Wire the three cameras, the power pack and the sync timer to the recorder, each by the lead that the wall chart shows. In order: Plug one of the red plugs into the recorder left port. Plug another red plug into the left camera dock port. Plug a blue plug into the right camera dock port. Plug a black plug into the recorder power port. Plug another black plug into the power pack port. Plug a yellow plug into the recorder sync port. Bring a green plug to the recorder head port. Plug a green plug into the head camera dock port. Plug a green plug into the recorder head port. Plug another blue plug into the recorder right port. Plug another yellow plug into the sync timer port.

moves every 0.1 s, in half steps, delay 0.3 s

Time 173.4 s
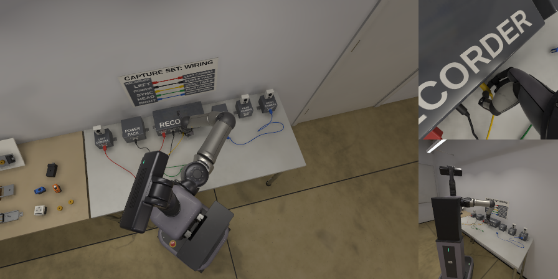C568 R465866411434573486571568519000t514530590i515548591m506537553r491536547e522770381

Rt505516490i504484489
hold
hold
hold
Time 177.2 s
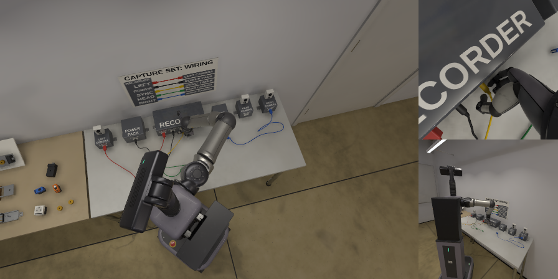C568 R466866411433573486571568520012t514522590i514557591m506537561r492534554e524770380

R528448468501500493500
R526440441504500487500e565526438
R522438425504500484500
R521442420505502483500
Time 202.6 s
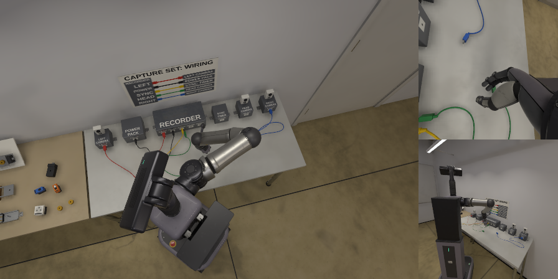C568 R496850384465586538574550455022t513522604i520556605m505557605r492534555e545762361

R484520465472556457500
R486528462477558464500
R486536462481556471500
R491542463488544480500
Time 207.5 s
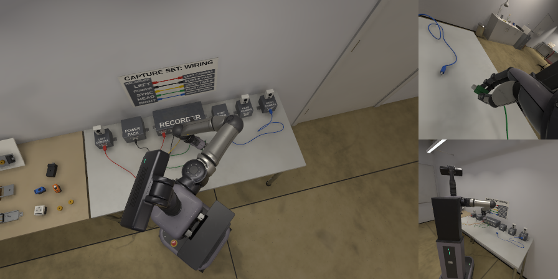C568 R501841386515595527576506435008t512529604i521549605m505551605r492536547e536770377

Rm500497499 B466454464
Rt501506498m500498499 B462450461
B459447458
Ri499496498r500499501 B457445457
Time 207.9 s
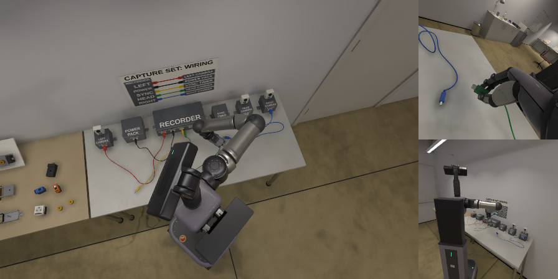C568 R531841390517595525570506429008t513529605i520549606m505551605r492536548e564770377

R500498497500498500500 B457443456
Rt501507498m500497499 B457443456
Rt501509498i499495499r500501500 B458445457
Rt501510497m500496499r500501499 B460448459
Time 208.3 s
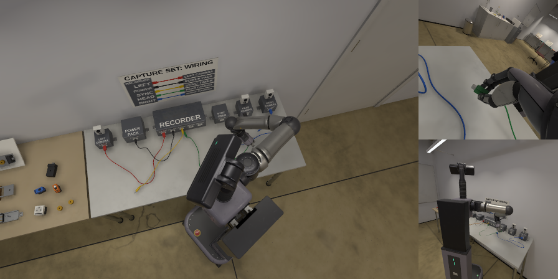C568 R573841390520595523560506421008t513529604i520549605m505551605r492535548e604770373

Rt501510497i499494498m500496498 B463451462
Rt501509497r500500499 B467456466
Rt501507497i499495498m500497498 B471462470
Rt501507498i499496499 B476468475
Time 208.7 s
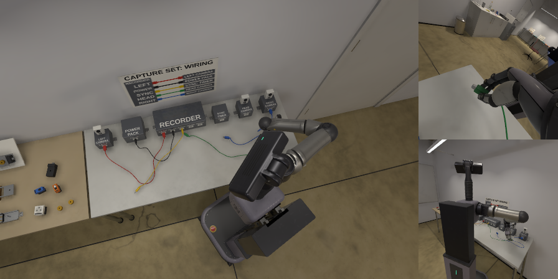C568 R614841385522595520551506414008t513529604i520549606m505550605r492536548e642770365

Rt501508498 B482475481
R494498500t502511497i499495498m499496499 B488483487
Ri499494498 B494491493
Rt501510497
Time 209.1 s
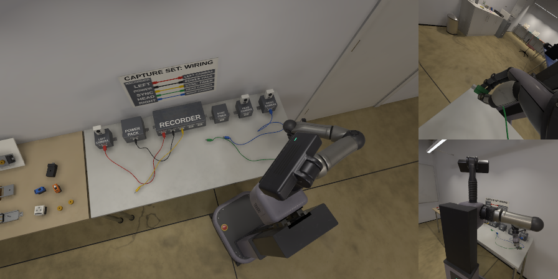C568 R638841380524595518544506411008t513529604i520549606m506550604r492536547e665770358

Rt501509497
Rt501508497i499495498m500497498
hold
Rt501508498m500497499
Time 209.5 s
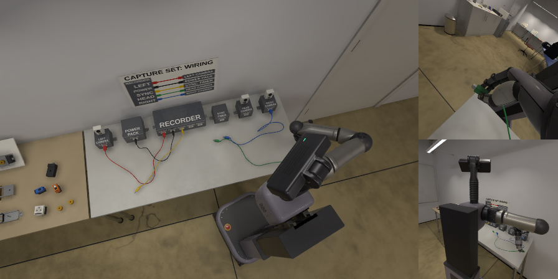C568 R641841379524595518543506410008t513529604i520549606m505550605r492536547e669770356

Rt501510497
Rt502512496i498494498m500495498
hold
hold
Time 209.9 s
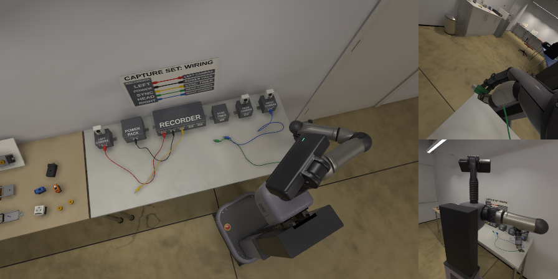C568 R642841379524595518543506410008t513529604i520549605m505550605r492536547e669770356

Rt501510497m500496498
R497498500
R475502512500494503500
R447506529500484506500
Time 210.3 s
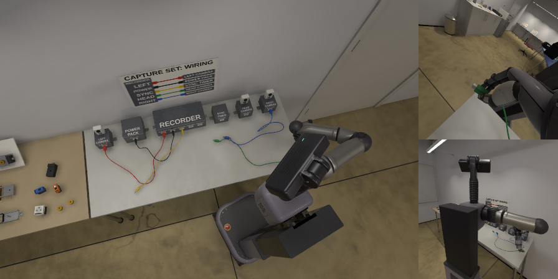C568 R642841379524595518543506410008t513530604i519549605m505550605r492536547e669770356

R422510544509470514500
R408514550520458522500
R406516552528452532500
R409518549532450539500t501512496i499493498m500495498
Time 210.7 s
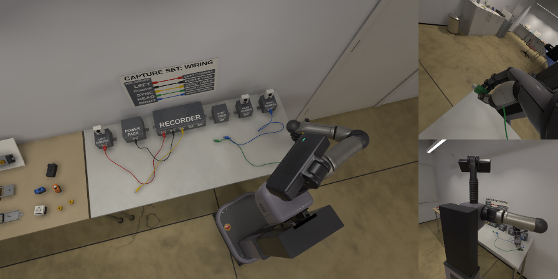C568 R634842383519596521550508414008t513529604i519549605m505550604r492536547e665770362

R413522550533450543500t501514495i499492497
R416524550532448547500t501515495m500494498
R418524549531450549500
R420520546528450552500t502514495
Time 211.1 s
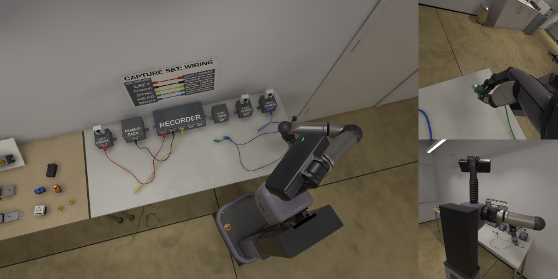C568 R618845392490591539568535436007t512529604i519549605m505550604r492536547e661771367

R425520547527452553500m499494497
R426520551524452556500t502513496i499493498
R425526553521454559500t502512496
R425530553517456560500m500495498
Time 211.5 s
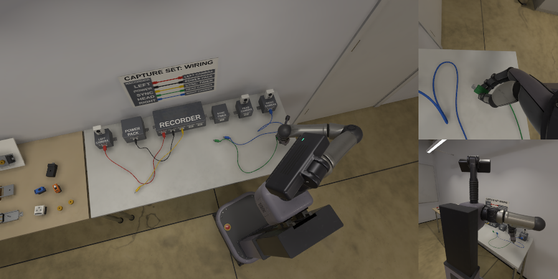C568 R603849401451575545568565465007t512530604i520549605m506550605r492536547e662771365

R428532550515458559500t502512496i499494498
R433532550511462558500t502511496
R442528544508468549500m499496498e465524533
R456520541507476539500t501510497e467526529
